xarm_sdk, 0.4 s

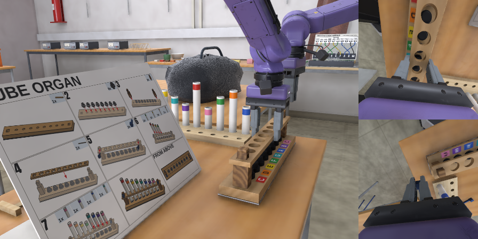R 349 -361 135, 0 0 -100, 9 100 0, 13. L 344 -123 85, 0 0 -100, 100 5 0, 44. Base. Camera 117 603 330, 54 -80 -27, -83 -55 -2
right.set_servo_cartesian([349.1, -361.0, 134.7, -179.8, 0.1, 174.8])
right.set_gripper_position(116)
left.set_servo_cartesian([343.9, -123.0, 85.5, -179.8, 0.2, 93.1])
left.set_gripper_position(394)
base.move(0.0, 0.0, 0.0)

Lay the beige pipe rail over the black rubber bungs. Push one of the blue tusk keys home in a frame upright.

right.set_servo_cartesian([349.1, -361.2, 134.6, -179.8, 0.1, 174.8])
right.set_gripper_position(0)
left.set_servo_cartesian([343.0, -122.8, 80.4, -179.7, 0.1, 93.0])
left.set_gripper_position(304)
